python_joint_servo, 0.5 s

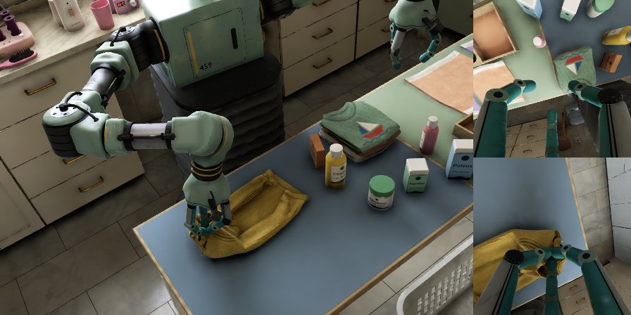R joints 100 37 -96 97 -135 122 -32, 536 -243 918, 8 -23 -97, -66 -74 12, 1, tips 0 -9 143, 7 3 143, -8 4 143. L joints 130 57 -108 101 -111 127 -72, 439 342 1069, 0 0 -100, 34 -94 0, 60, tips 0 38 147, 33 -19 147, -33 -19 147. Torso joints 274. Base. Camera 1143 -354 1704, -68 23 -70, 43 89 -12
right.servo_j([1.741, 0.648, -1.669, 1.689, -2.358, 2.125, -0.563])
right.gripper.move(0.001)
right.move_thumb(0.000, -0.009, 0.143)
right.move_index(0.007, 0.003, 0.143)
right.move_middle(-0.008, 0.004, 0.143)
left.servo_j([2.272, 0.987, -1.882, 1.756, -1.942, 2.223, -1.259])
left.gripper.move(0.060)
left.move_thumb(0.000, 0.038, 0.147)
left.move_index(0.033, -0.019, 0.147)
left.move_middle(-0.033, -0.019, 0.147)
torso.move(0.274)
base.move(0.000, 0.000, 0.000)

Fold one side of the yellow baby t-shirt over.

right.servo_j([1.814, 0.537, -1.717, 1.735, -2.394, 2.222, -0.474])
right.gripper.move(0.009)
right.move_thumb(0.000, 0.006, 0.134)
right.move_index(-0.013, -0.008, 0.127)
right.move_middle(0.014, -0.008, 0.127)
